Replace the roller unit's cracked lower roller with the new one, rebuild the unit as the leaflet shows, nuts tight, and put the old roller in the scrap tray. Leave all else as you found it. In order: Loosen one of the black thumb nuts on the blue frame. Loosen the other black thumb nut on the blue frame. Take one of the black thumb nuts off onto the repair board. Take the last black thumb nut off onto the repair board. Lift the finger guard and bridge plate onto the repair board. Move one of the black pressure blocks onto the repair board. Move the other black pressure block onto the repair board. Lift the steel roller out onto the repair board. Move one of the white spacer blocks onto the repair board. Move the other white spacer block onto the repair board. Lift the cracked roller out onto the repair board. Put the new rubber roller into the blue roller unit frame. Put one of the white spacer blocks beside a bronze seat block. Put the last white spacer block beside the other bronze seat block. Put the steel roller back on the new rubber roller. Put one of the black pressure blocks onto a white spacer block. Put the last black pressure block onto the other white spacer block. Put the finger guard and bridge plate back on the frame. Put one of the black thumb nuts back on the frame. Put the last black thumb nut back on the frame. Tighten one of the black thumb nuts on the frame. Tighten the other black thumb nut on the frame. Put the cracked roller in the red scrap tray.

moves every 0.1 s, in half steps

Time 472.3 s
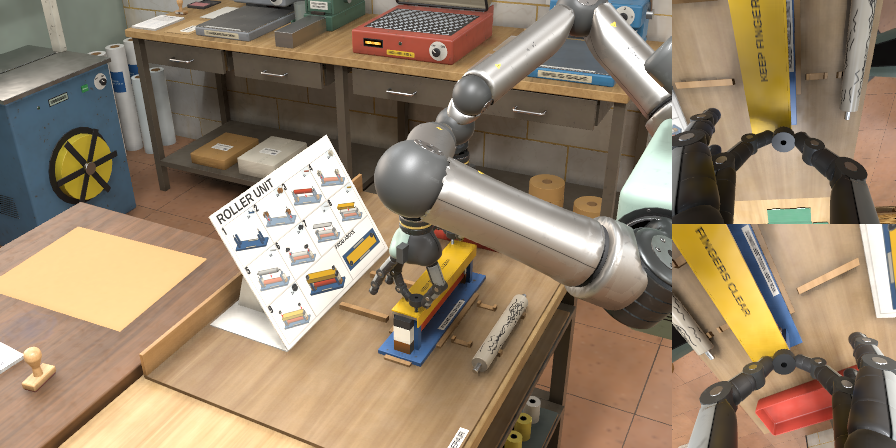C529 R548709607500600500438501578021t500480644i523579645m500518646r477579645e613604631 L524709548500600500578500438021t500520644i523422645m500481646r477418644e518614477

R502504501 L502504499
hold
R502500499
L502498499
hold
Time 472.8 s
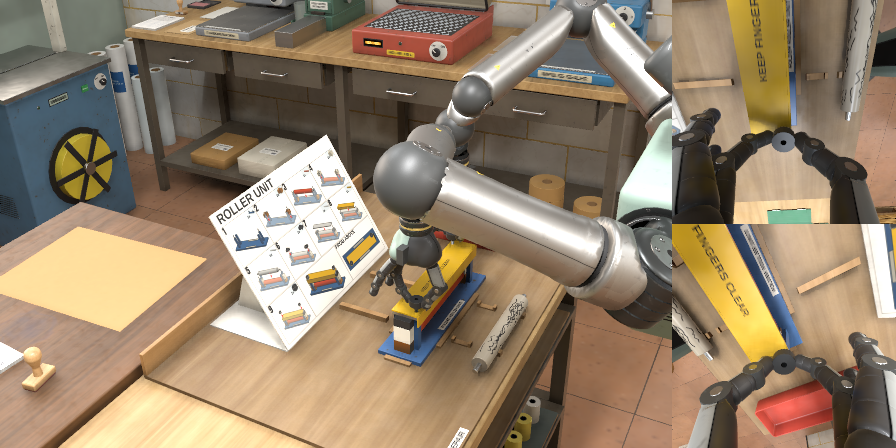C529 R548710607500600500438501578021t500480644i523579645m500518646r477579645e613604632 L524709548500600500578500437021t500520644i523422645m500481646r477418644e518614477

hold
R502502499500502500500 L501502498499502502500
R502504499500504500500 L502504499499504502500
R502504501500508500500 L502504499500508500500
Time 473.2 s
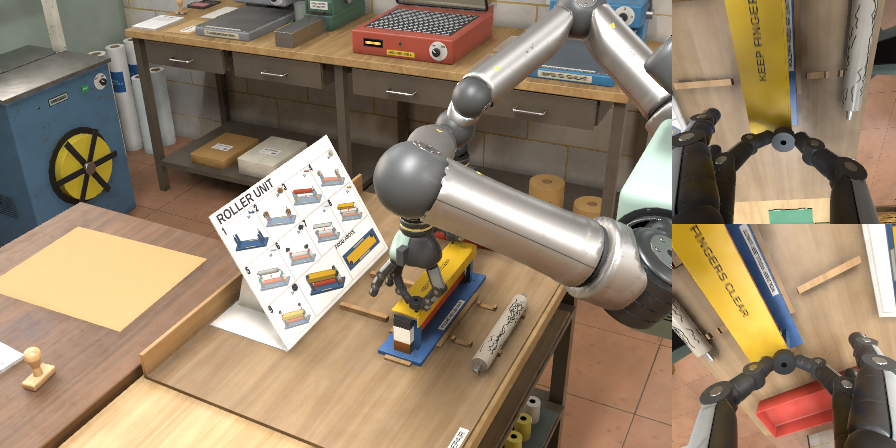C529 R548710607500600500439501579021t500480644i523579645m500518646r477579645e612605632 L524710548500600500577500436021t500520644i523422645m500481646r477418644e518614478

R502504501499514502500 L502504499500514500500
R502506499501524502500 L501504498500522500500
R504506499502536501500 L502504499500534500500
R502502499500552500500 L502502499500552500500
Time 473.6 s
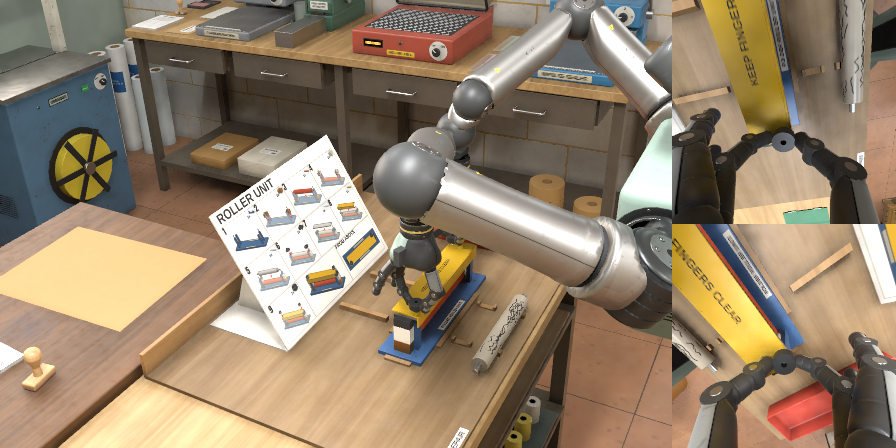C529 R548711607500600500454500589021t500480644i523579645m500518646r477579645e612606633 L524711548500600500565500424021t500520644i523422645m500481646r477418644e517614478

R502500499500568500500 L501500498500570500500e507490506
R502500499500586500500 L501500498500586500500
R502500499500600500500 L501500498500598500500
R502502499498606499500e495520511 L501500498500604500500e509484507
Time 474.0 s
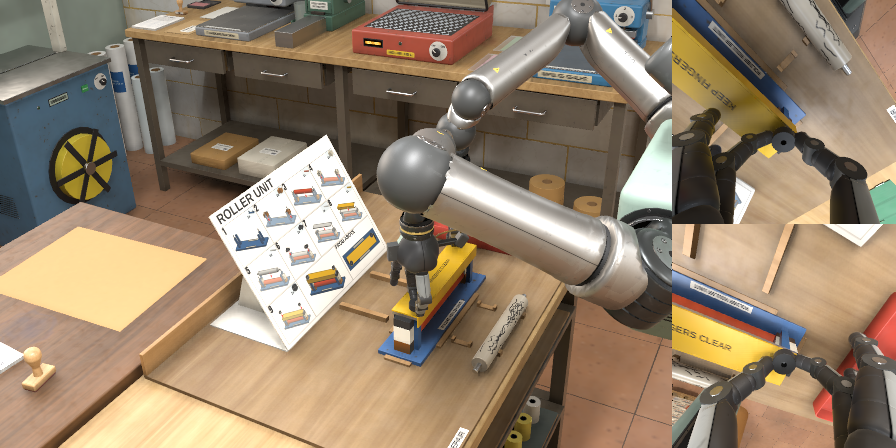C529 R548711607500600500504500600021t500480644i523579645m500518646r477579645e612610636 L524711548500600500519500402021t500520644i523422645m500481646r477418644e519612478

R502500499498606499500 L501500498499604502500
R502500499500606500500 L501500498499606502500
R502500499500606500500 L501500498500606500500e512484510
R502500499500604500500 L501500498500604500500
